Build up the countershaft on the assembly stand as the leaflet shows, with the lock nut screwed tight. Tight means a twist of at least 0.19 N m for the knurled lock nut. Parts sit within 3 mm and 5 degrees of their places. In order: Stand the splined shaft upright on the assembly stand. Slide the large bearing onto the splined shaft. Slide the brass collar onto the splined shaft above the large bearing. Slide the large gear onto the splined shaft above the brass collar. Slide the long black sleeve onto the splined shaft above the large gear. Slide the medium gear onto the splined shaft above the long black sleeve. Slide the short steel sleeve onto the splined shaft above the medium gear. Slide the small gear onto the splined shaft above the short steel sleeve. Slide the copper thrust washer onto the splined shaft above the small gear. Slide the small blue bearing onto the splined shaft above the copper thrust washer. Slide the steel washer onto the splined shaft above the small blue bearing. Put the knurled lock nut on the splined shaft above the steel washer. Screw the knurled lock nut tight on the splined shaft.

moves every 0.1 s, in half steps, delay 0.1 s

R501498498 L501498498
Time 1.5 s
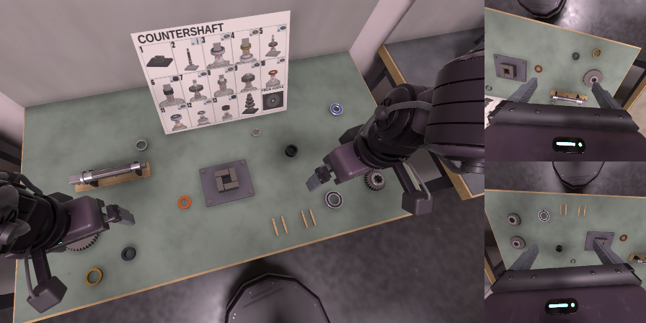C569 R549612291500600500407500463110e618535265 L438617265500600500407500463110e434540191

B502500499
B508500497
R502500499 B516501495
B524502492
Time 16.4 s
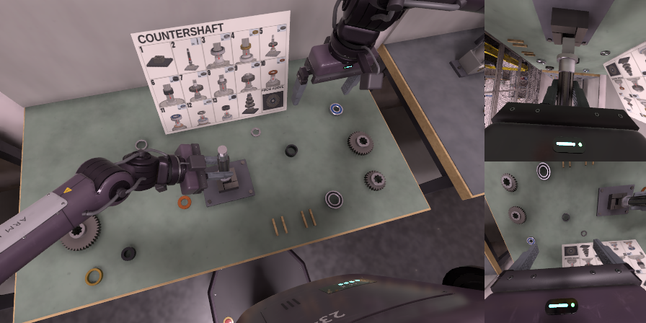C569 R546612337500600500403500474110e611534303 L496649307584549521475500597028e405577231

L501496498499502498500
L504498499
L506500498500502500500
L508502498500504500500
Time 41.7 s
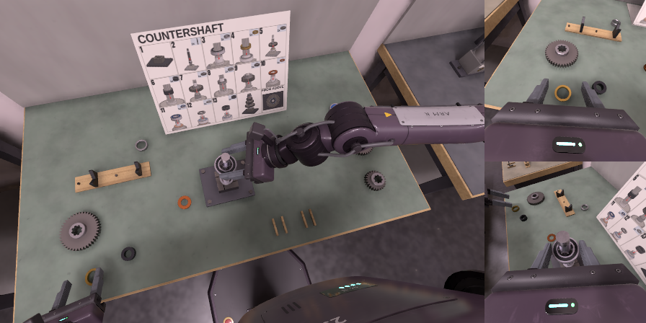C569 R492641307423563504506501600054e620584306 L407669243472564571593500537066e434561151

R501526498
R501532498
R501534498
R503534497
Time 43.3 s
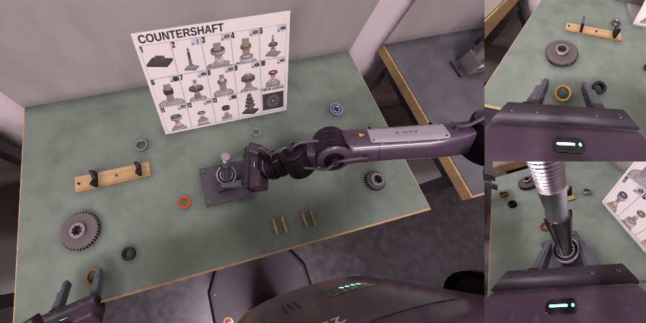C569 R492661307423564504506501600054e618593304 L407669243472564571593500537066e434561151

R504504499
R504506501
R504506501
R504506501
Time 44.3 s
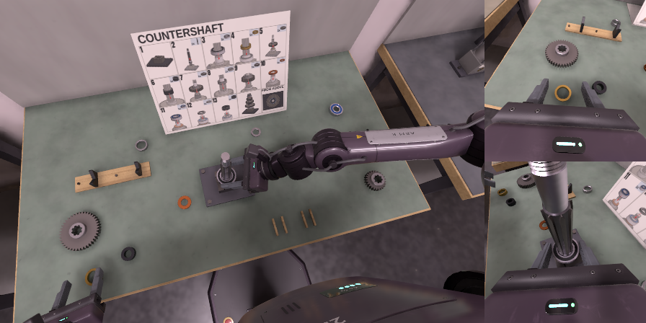C569 R492663307423563504506501600054e618594304 L407669243472564571593500537066e434561151

R504506499
R502506501
R502506501
R502508501
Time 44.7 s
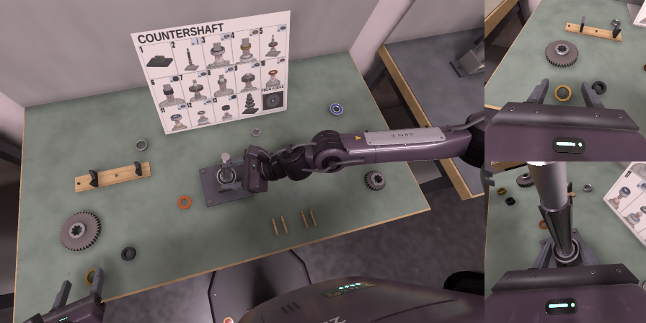C569 R492665307423563504506501600054e617595304 L407669243472564571593500537066e434561151

R502510499
R502508499
R502506499
R502508499
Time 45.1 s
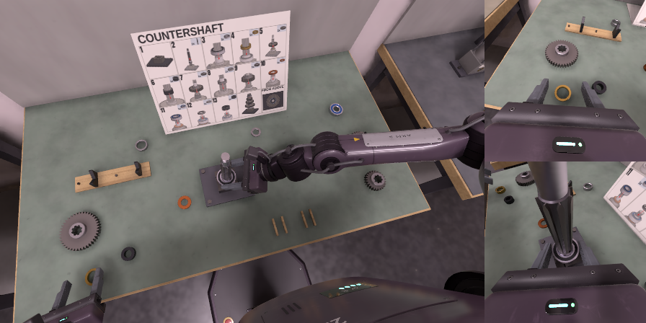C569 R492666307423563504506500600054e617596304 L407669243472564571593500537066e434561151

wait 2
R502510499
R502512499
R502514499
R504518499
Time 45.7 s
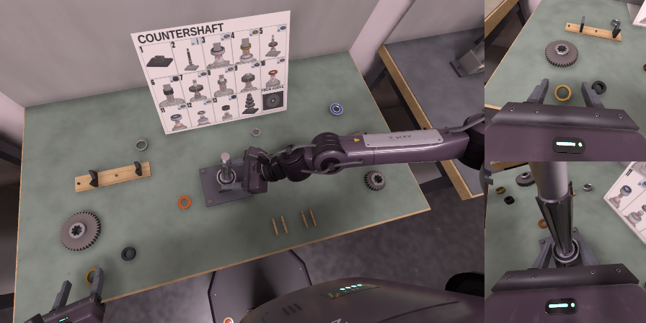C569 R492666307422563504506500600054e617596303 L408669243472564571593500537066e434561151

R504520499
R504522499
hold
hold
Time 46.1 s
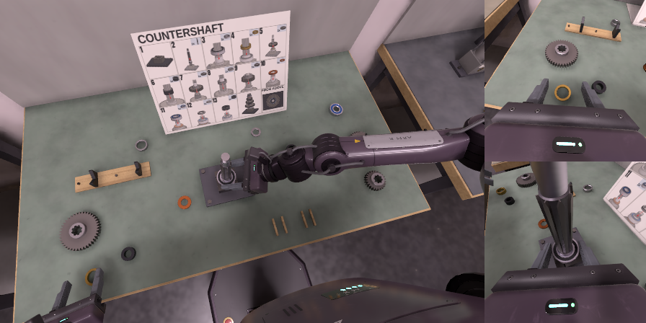C569 R492666307421562505506500600054e617596303 L408669242472564572593500537066e434561151

R502512501
R502504501498500494518
hold
R502502501
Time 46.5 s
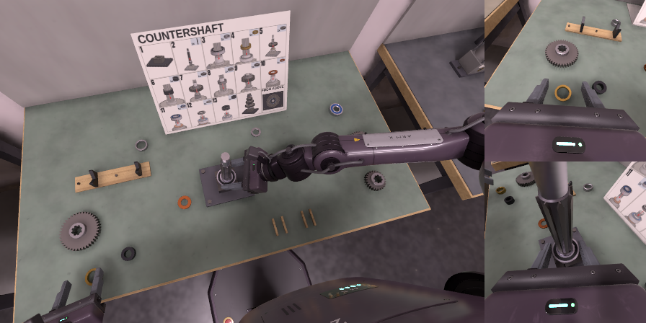C569 R492666307422563504506501600054e617596304 L407669243472564571593500537066e434561151

hold
hold
hold
hold
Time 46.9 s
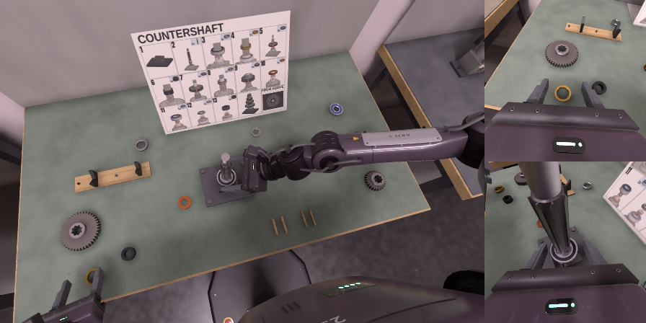C569 R492667308423564504506501600072e617596304 L407669243472564571593500537066e434561151

hold
hold
R512496497 L502502499
R522492498 L502506499500500500503
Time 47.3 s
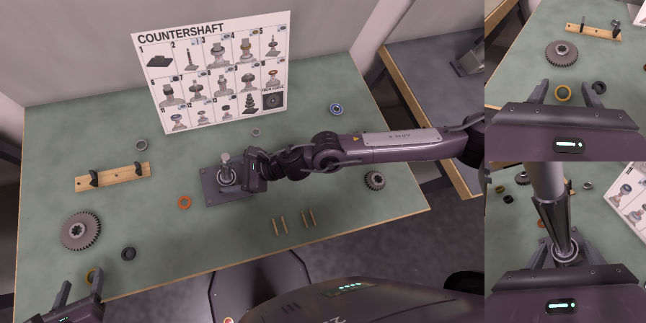C569 R493666307423564504506501600072e618595303 L407669243472564571593500537066e434561151

R534488496 L504508499
R544484496 L502508499e483504513
R551482498 L497506497499500502500e445482549
R553484503500500500503 L499510498499500502494e417472582
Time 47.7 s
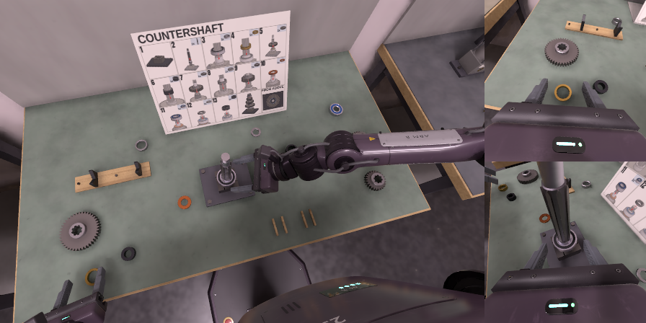C569 R502663307423564504506500600072e626592300 L407671242471564571593500537069e428560156

R556490515500502500500e543474477 L504514501500500500500e435490571
R562498526500502500497 L502514501502500499493e465506539
R566500533501502502500 L500510500
R569506538500504500493 L501510498500500500496e486508517
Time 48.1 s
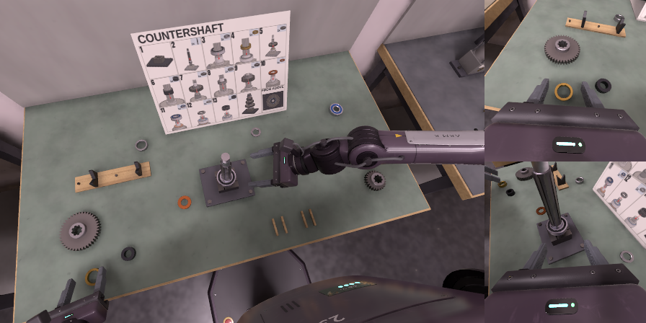C569 R515662312423563506507500600075e636586294 L407674243472564571593500537062e418560166

R567506543500506500500 L502510499
R561506547500504500491 L500512500
R560508549500504500500 L500512500
R560508549502504499500 L500512500
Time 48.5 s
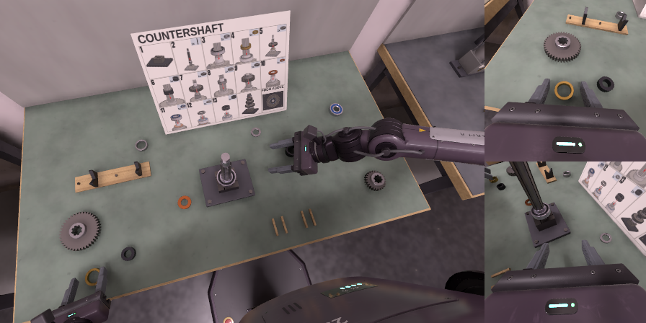C569 R529664323423564508511500599065e642583289 L407677243472564571593500536061e414561171

R563508546501504498500 L499512498
R562506542500504500497 L501512496501498502503
R552504535500504500507 L501508498
R538502524 L502506499500500500500
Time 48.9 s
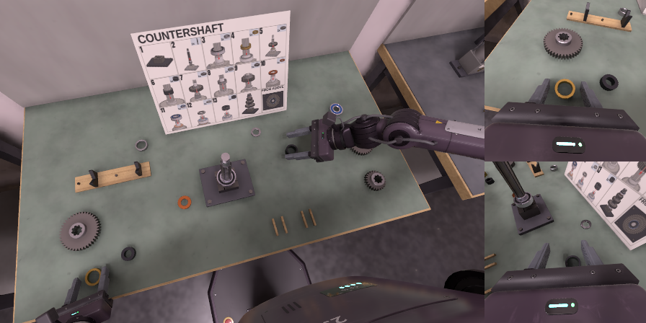C569 R541665333424564511514500599062e646581285 L407680243471564571593500537061e410564178

R522500510
R509500502 L502500499500500500495
hold
hold
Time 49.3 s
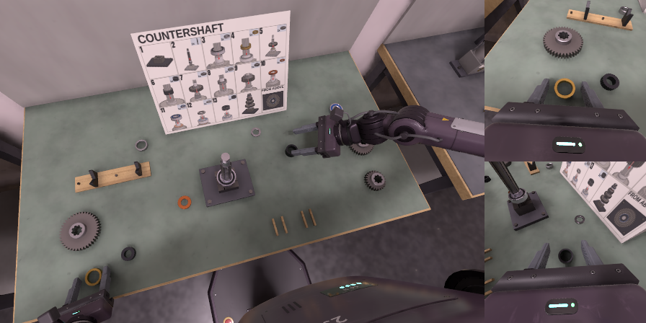C569 R544665334424564511514500599062e646580284 L407680243471564571593500537063e410564179

L502498499500500500506
hold
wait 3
R499500498
hold
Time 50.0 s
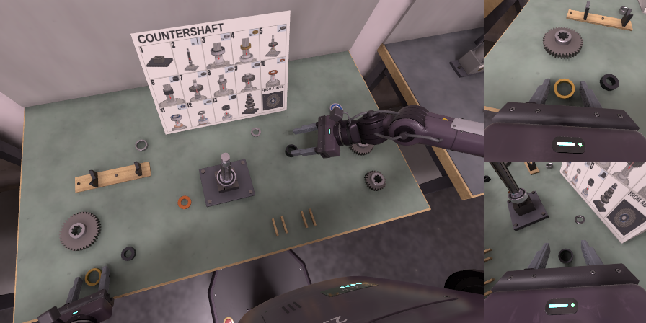C569 R544666334424564511514500599062e646581284 L407680243471564571593500537059e410564179

L499500498
hold
hold
hold
L503498497e496500509
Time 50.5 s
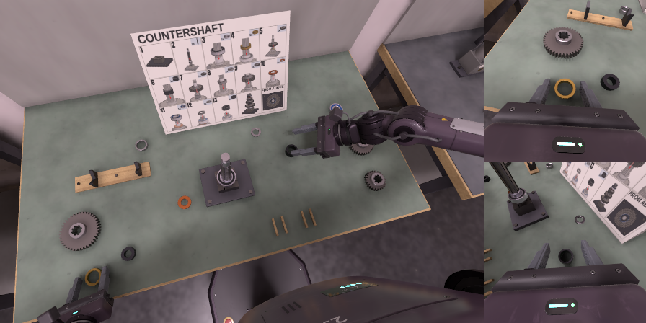C569 R544666334424564511514500599062e646581285 L407680243471564571593500537059e410564179

L503498495500500500460
L503498497500500500460
L502498499500500500460
hold
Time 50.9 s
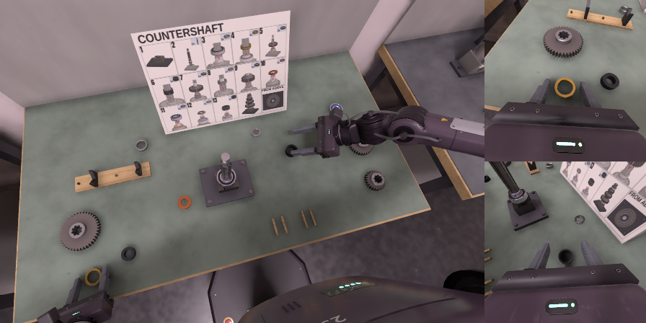C569 R544666334424564511514500599062e646581284 L407680243471564571593500537053e410564180

L499498498500500500460
L499498498500500500490
L501500498501500502490
L501500498501500502490
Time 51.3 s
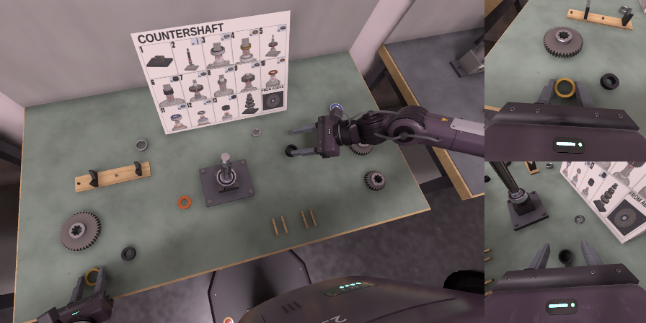C569 R544666334424564511514500599062e646581284 L407680243471564571593500537041e410564180

hold
hold
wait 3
L500488500
L501472502e512474482
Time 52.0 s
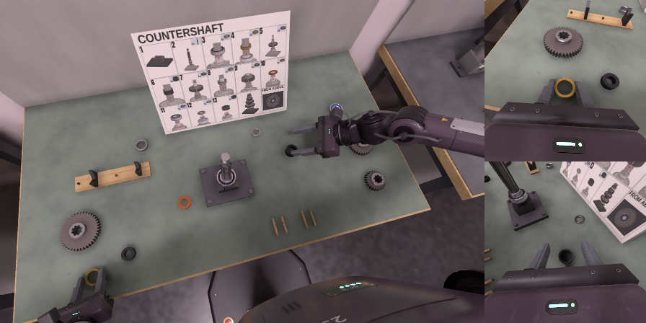C569 R544666334424564511514500599062e646581284 L407680243471564571593501537041e410563179

L505456509502504499500e513456482
L512446519502512499500e516448485
Re497494505 L524448539500520500500
L537458556500528500500
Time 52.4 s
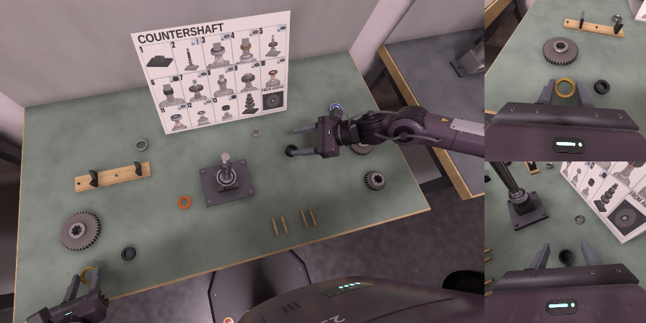C569 R544666334424564511514500599062e646581285 L408670246476564573595500531041e414553175

L541462563500532500500
L542464561500534500500
L546466558502534499500
L547468555502534499500
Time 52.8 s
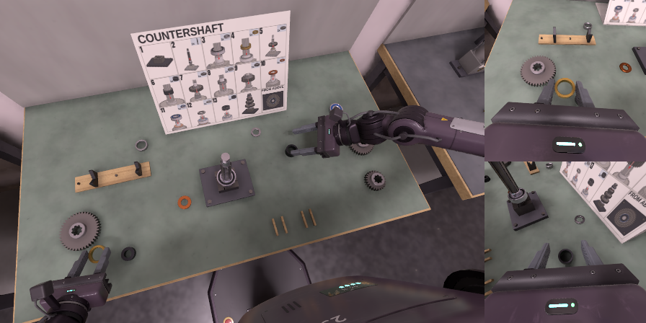C569 R544666334424564511514500599062e646580285 L417662260494564576600501507041e415549175

L546466558500534500500
L546464560500534500500
L552464558499534498500
L556462557500534500500
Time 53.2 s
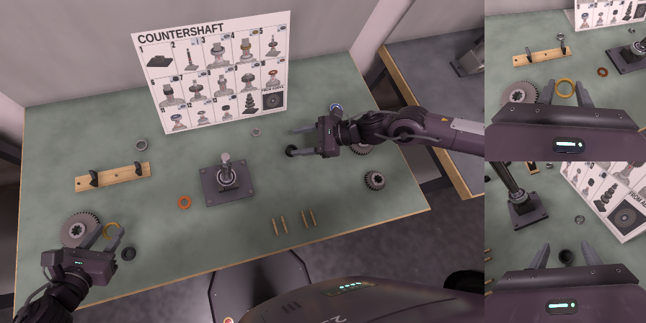C569 R544666334424564511514500599062e646580285 L428655274514564575598500481041e414549176

L557460552500532500500e490520509
L559458547500530500500
L564452542500528500500
L566448535500526500500
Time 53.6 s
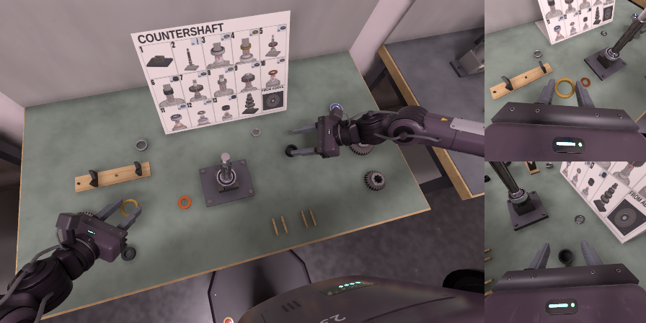C569 R544666334424564511514500599062e646580285 L440646286532564570591500458041e412553179

L565448529502524499500
L568450526502524499500
L569450524500522500500
L569450524500520500500
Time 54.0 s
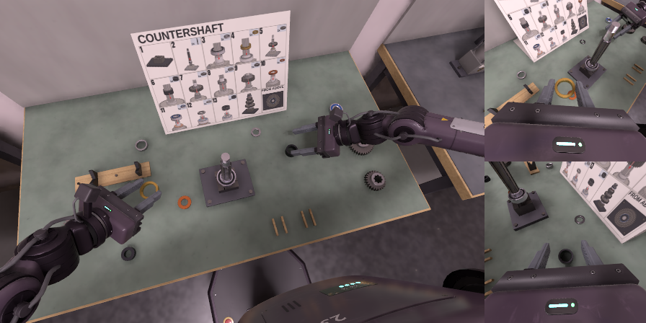C569 R544666334424564511514500599062e646580285 L455635293544564563581500442041e409557183

L564452521500520500500
L564454519499520498500
L564458521499516498500
L565462525502514499500
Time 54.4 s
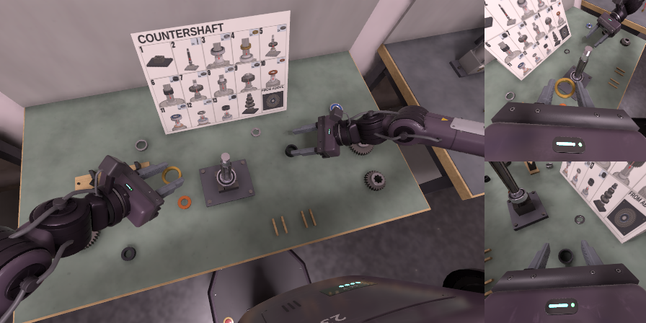C569 R544666334424564511514500599062e646580285 L470625298553564555572500431041e405565192

L565474525502510499500
L565484525500508500500
L564490521
L559494518e500534573
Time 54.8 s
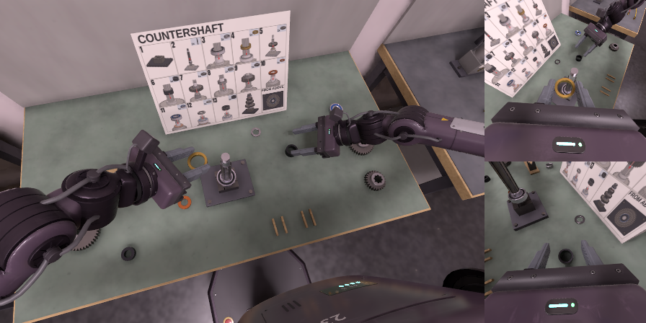C569 R544666334424564511514500599062e646580285 L484620304558564551566500425041e403575207

L554504514
L545510510
L526512505
L507512502
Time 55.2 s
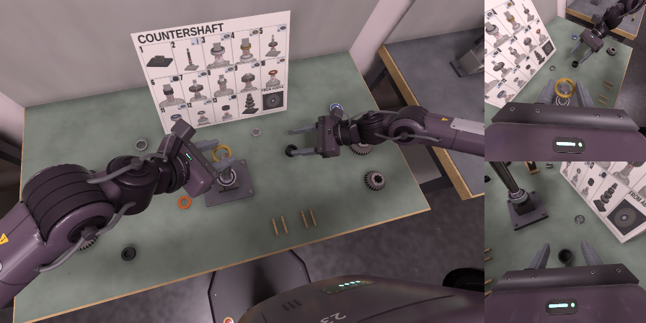C569 R544666334424564511514500599062e646580284 L495621308558564551566500425041e403580218

L499508498
hold
hold
hold
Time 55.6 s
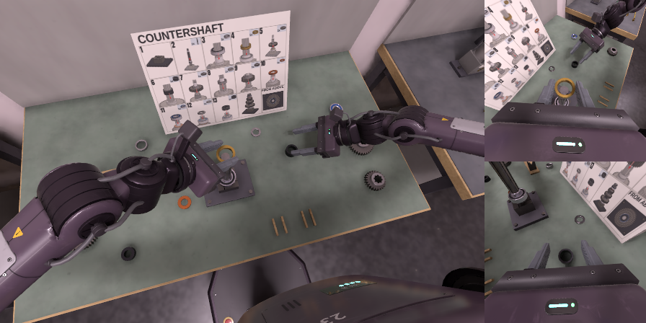C569 R544666334424564511514500599062e646580284 L495623308557564551567500425041e403581218

L499502498
L498508499501500502500
L498516499
L499522498502500501500
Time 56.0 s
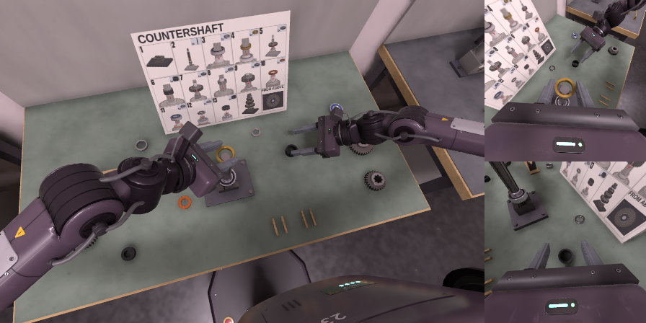C569 R544666334424564511514500599062e646580284 L495625308557564551567501425041e404581218

L499526496
L498526494
L500526494
L501524496
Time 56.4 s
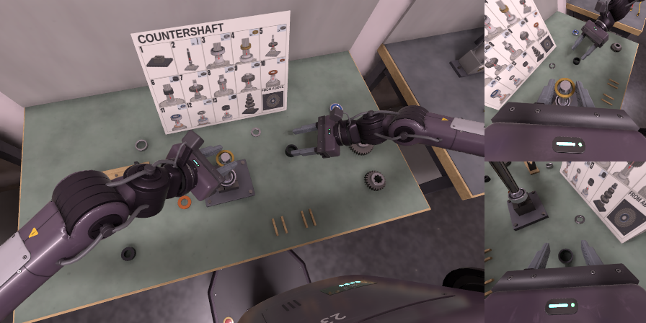C569 R544666334424564511514500599062e646580284 L495631308557564552567502425041e404583217

L501518498
L501512498
L501506498
hold
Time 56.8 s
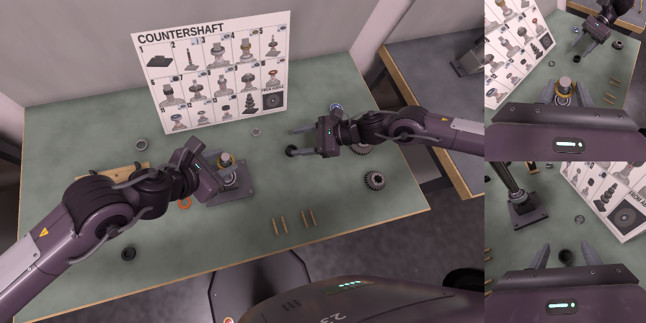C569 R544666334424564511514500599062e646580285 L495634308557564552567502425041e404584217

hold
L499500498
L500502500
L500504500
L500508500
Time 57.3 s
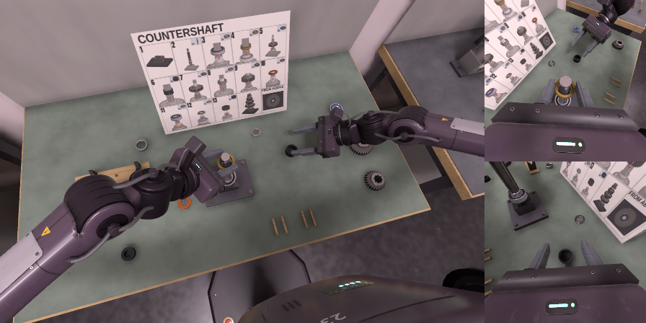C569 R544666334424564511514500599062e646580284 L495635308557564552567502425041e404585217

L499512498
L499514498
L499516498500500500500
L499520498
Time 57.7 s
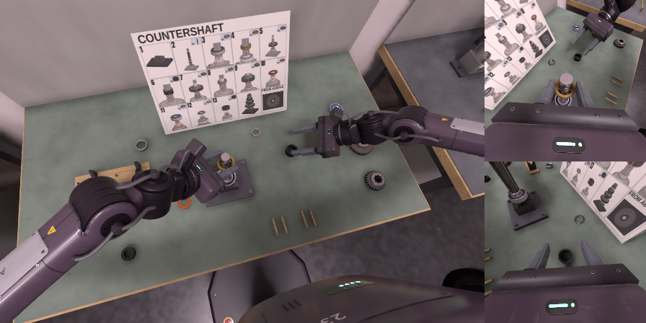C569 R544666334424564511514500599062e646580284 L495639308557564552566501425041e404586217

L499524498
L499528496
L499532496
L501534496
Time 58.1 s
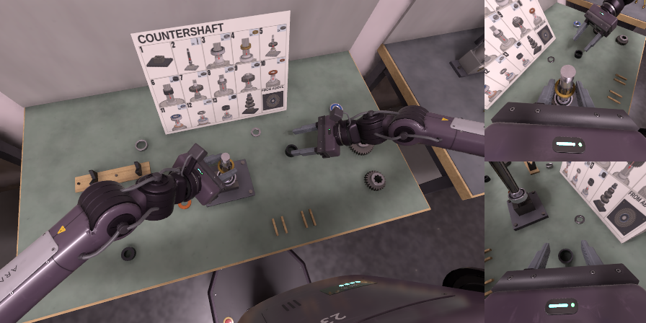C569 R544666334424564511514500599062e646580284 L495645308557564552567501425041e405588217

L501532498
L499534498
L499534498
L499532496
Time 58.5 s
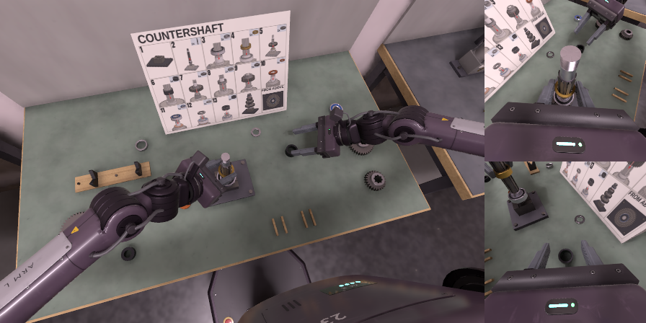C569 R544666334424564511514500599062e646580284 L495653308557564552567501425041e406591217

L499532496
L499532498
L500526500
L500518500
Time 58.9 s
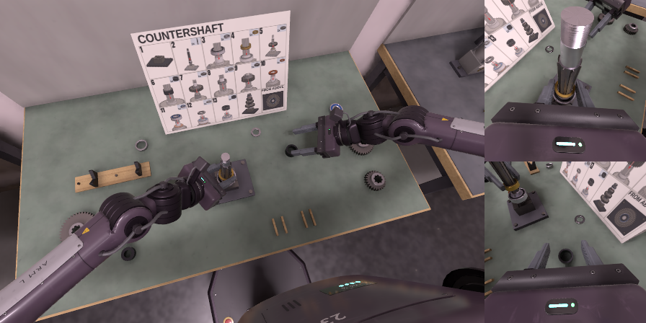C569 R544666334424564511514500599062e646580284 L495660308557564552566501425041e407594218

L499508498
hold
hold
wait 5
L499500498
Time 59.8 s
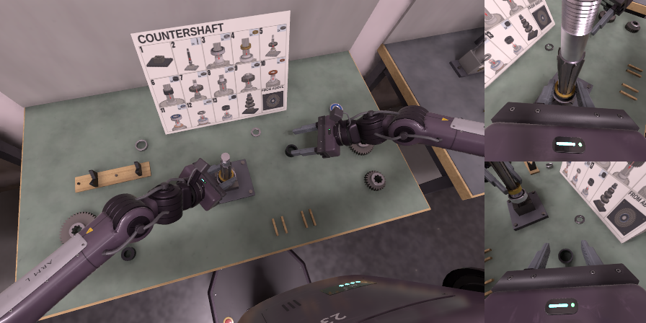C569 R544666334424564511514500599062e646580284 L495661308557564552567501425041e407594218

L499504498
L501506498
L499508498
L499510498
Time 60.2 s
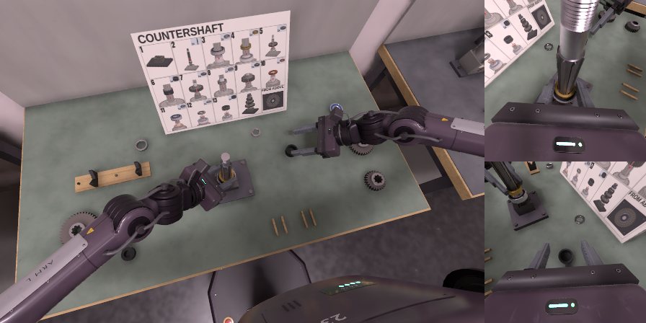C569 R544666334424564511514500599062e646580285 L495662308557564552566501425041e407595218

L500512500
L499508498
L501506498
hold
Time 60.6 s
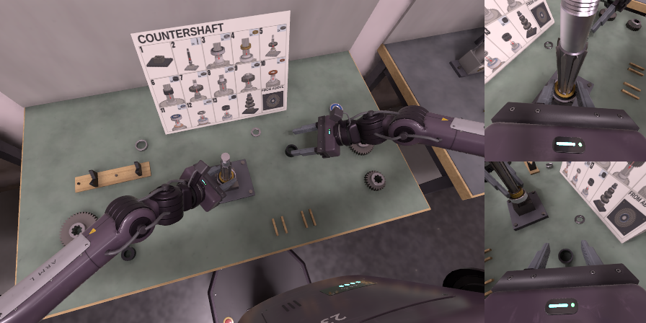C569 R544666334424564511514500599062e646580285 L495664308557564552566501425041e407595218

L502508499
hold
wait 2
L500504500
L500502500499500502517
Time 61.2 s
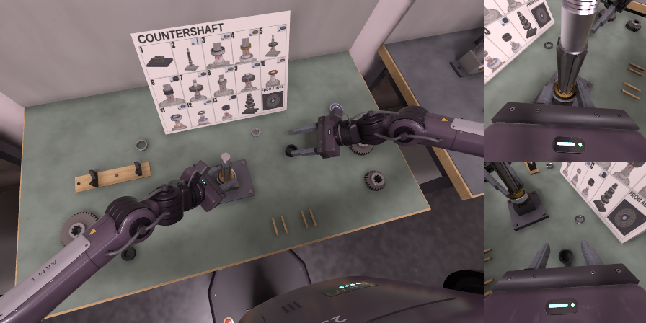C569 R544666334424564511514500599062e646580285 L495664308557564552566501425041e407595218

hold
hold
hold
hold
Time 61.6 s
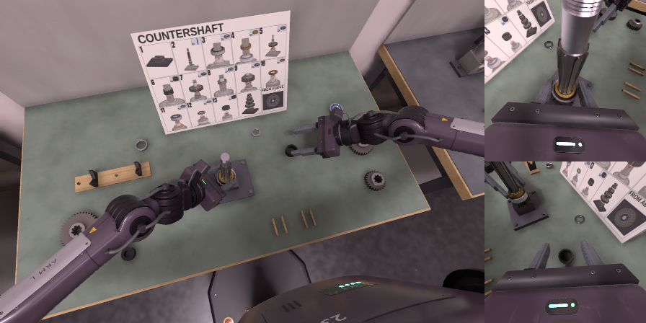C569 R544666334424564511514500599062e646580285 L495664308557565551566501425058e407596219

L501498496
hold
hold
hold
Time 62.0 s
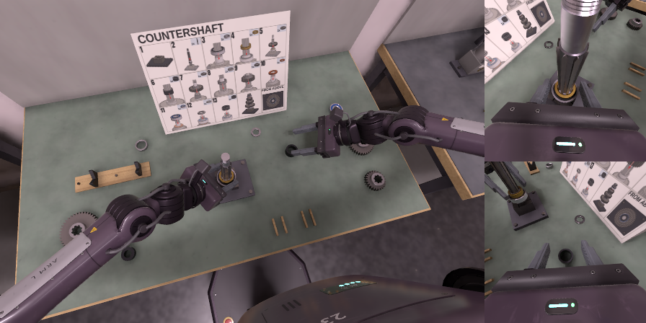C569 R544666334424564511514500599062e646580284 L495664308557565551566501425058e407596218

hold
L493496491
L482492482
L471486473
L462484469
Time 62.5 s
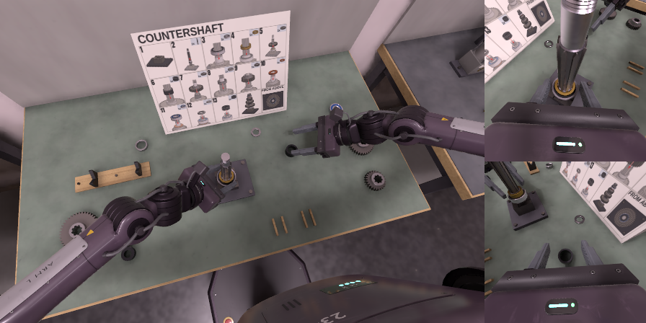C569 R544666334424564511514500599062e646580284 L492663306557565551566501425058e406592214

L455482467501498498500
L449484469501494498500
L440488472500486500500
L428490473500480500500
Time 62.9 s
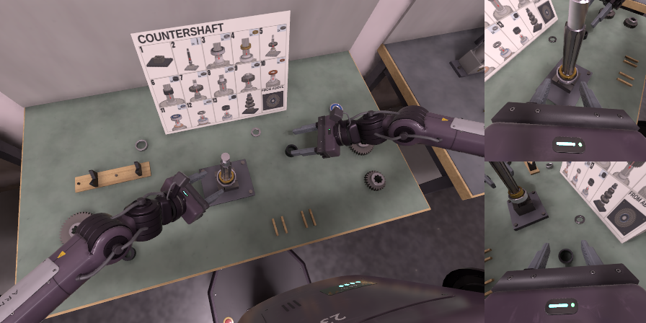C569 R544666334424564511514500599062e646580284 L482659299555564554569501428058e404581204

L418494474500476500500
L413496473500472500500
L413496473500472500500
L415496472500472500500
